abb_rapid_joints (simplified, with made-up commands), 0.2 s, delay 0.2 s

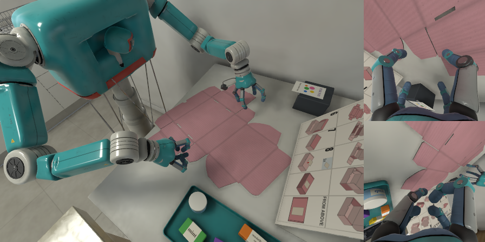R joints 32 39 -32 100 64 -60 -19, 518 -147 99, 37 60 -71, 37 60 71, 5, tips 0 0 123, 19 0 91, 0 19 91, -19 0 91. L joints 38 26 -25 85 28 -85 33, 584 240 62, 42 -3 -91, -91 -4 -42, 92, tips 0 53 123, 52 0 123, 0 -52 123, -53 0 123. Torso joints 501. Base. Camera 720 -349 605, -45 47 -76, 80 59 -11
T_ROB_R: MoveAbsJ [32.2,38.7,-31.9,99.6,64.2,-60.2,-19.0], v10, fine, tool0;
T_ROB_R: g_MoveTo 5.5;
T_ROB_R: Set_thumb [0.0,0.1,123.4];
T_ROB_R: Set_index [19.1,0.0,91.1];
T_ROB_R: Set_middle [0.0,19.0,91.1];
T_ROB_R: Set_ring [-19.2,0.0,90.9];
T_ROB_L: MoveAbsJ [38.1,25.6,-24.7,84.8,28.0,-84.7,32.7], v10, fine, tool0;
T_ROB_L: g_MoveTo 92.0;
T_ROB_L: Set_thumb [0.0,53.0,123.5];
T_ROB_L: Set_index [52.5,0.0,123.0];
T_ROB_L: Set_middle [0.0,-52.4,123.0];
T_ROB_L: Set_ring [-52.6,0.0,123.2];
Set_torso [501.2];
Set_base [0.0,0.0,0.0];

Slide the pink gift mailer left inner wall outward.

T_ROB_R: MoveAbsJ [32.2,38.7,-31.9,99.6,64.2,-60.2,-19.1], v10, fine, tool0;
T_ROB_R: g_MoveTo 5.6;
T_ROB_R: Set_thumb [0.0,0.0,123.4];
T_ROB_R: Set_index [19.5,0.0,91.5];
T_ROB_R: Set_middle [0.0,19.1,91.0];
T_ROB_R: Set_ring [-19.5,0.0,90.5];
T_ROB_L: MoveAbsJ [43.6,26.4,-24.7,70.0,30.7,-77.6,22.6], v300, fine, tool0;
T_ROB_L: g_MoveTo 98.8;
T_ROB_L: Set_thumb [0.0,56.4,123.4];
T_ROB_L: Set_index [55.8,0.0,122.9];
T_ROB_L: Set_middle [0.0,-55.8,122.9];
T_ROB_L: Set_ring [-56.2,0.0,123.1];
